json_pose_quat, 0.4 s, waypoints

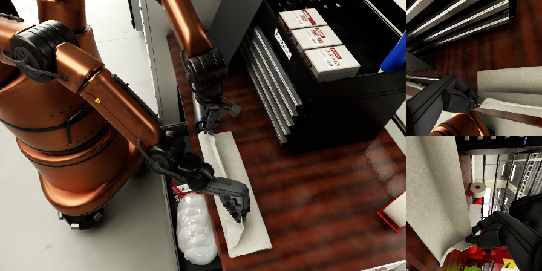R 792 -104 783, 58 -36 -73, 73 62 28, 0, tips 11 35 105, 15 44 106, 5 38 53, -8 36 47. L 606 67 774, 1 -46 -89, 6 -89 46, 0, tips 6 -38 103, 15 -39 104, 5 -38 53, -8 -37 47. Camera 854 -364 1417, -32 51 -80, 84 54 1
{"right": {"position": [0.792, -0.104, 0.783], "rotation": [0.367, 0.436, 0.821, -0.023], "gripper": 0.000, "thumb": [0.011, 0.035, 0.105], "index": [0.015, 0.044, 0.106], "middle": [0.005, 0.038, 0.053], "ring": [-0.008, 0.036, 0.047]}, "left": {"position": [0.606, 0.067, 0.774], "rotation": [0.237, 0.971, 0.031, -0.003], "gripper": 0.000, "thumb": [0.006, -0.038, 0.103], "index": [0.015, -0.039, 0.104], "middle": [0.005, -0.038, 0.053], "ring": [-0.008, -0.037, 0.047]}}

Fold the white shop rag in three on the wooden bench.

{"right": {"position": [0.811, -0.084, 0.756], "rotation": [0.384, 0.447, 0.807, 0.018], "thumb": [0.014, 0.050, 0.099], "index": [0.017, 0.028, 0.099]}, "left": {"position": [0.625, 0.088, 0.747], "rotation": [0.237, 0.971, 0.030, -0.002], "thumb": [0.014, -0.050, 0.100], "index": [0.017, -0.030, 0.100]}}
